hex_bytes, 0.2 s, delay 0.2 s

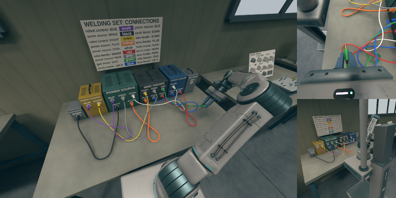R 376 518 505, -54 81 -24, -42 -1 91, 15. Base. Camera 681, 0 67 74, 100 0 0

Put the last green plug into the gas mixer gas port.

78B8FC7B46CA7EF95EFF5800800800
